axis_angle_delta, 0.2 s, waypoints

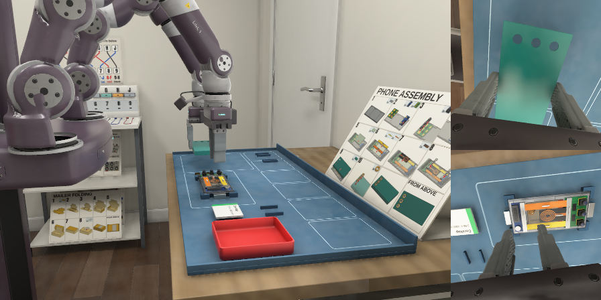R 414 -53 107, 0 -1 -100, -7 100 -1, 35. L 415 227 77, 0 0 -100, 100 -1 0, 75. Base. Camera 274 -927 324, 18 96 -22, 98 -18 -1

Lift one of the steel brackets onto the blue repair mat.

right position: -0.1 -0.1 -0.4; rotation: 0.05 0.00 1.00 9.5; gripper: 3.9
left rotation: 0.99 -0.01 0.11 0.1; gripper: 6.5
base: 0.0 0.0 0.0
